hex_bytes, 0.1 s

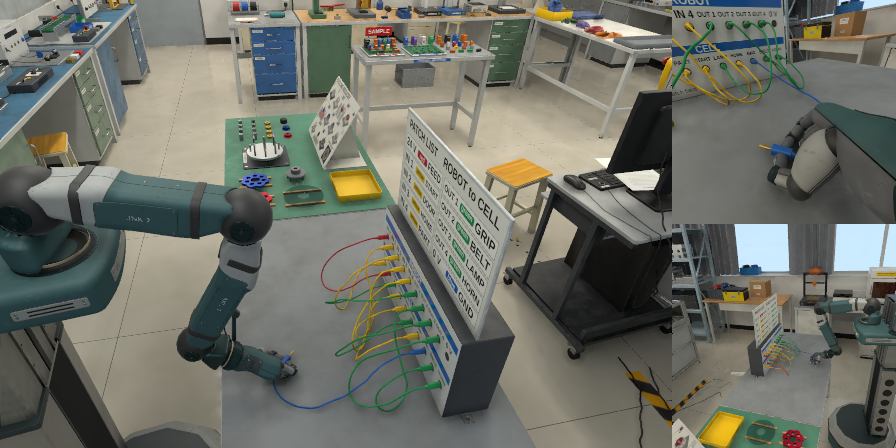R -109 892 659, 45 71 55, 78 -1 -63, 2, tips 19 34 106, 18 57 107, 7 44 64. Base. Camera 889, 1 58 81, 100 -1 0

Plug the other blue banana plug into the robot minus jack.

80E8017F27F77FF80CFFF800800800800800800800800800800800800
